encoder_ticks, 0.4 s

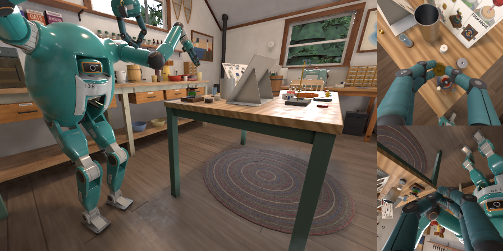R joints 103 53 -44 90 -64 95 31, 481 -47 1063, -20 50 -84, -82 -56 -13, 0, tips 0 -4 144, 12 3 146, -12 3 146. L joints 98 7 64 114 -56 -113 44, 511 476 1027, 45 27 -85, 51 -86 -1, 16, tips 0 18 145, 12 -15 147, -12 -16 147. Torso joints 407. Base. Camera 945 -552 936, -43 86 -29, 90 44 -2
3221,2655,1552,3074,1317,3131,2395,0,0,-4,144,12,3,146,-12,3,146,3167,2132,2777,3339,1409,759,2550,16,0,18,145,12,-15,147,-12,-16,147,407,0,0,2048

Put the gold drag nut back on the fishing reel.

3223,2656,1553,3074,1318,3133,2396,0,0,2,141,12,-1,144,-12,-3,143,3305,2179,2973,3230,1200,795,2234,1,0,7,141,12,-7,144,-12,-9,144,406,0,0,2048
